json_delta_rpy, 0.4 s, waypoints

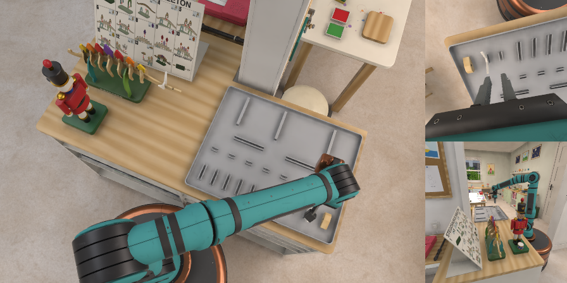R 431 -405 119, 0 1 -100, -1 100 1, 22. Base. Camera 135 -189 1146, 32 13 -94, 39 -92 1

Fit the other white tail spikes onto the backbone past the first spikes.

{"arm": {"position": {"x": -9.7, "y": -26.7, "z": -80.8}, "rotation": {"roll": -0.5, "pitch": 0.3, "yaw": 0.1}}}
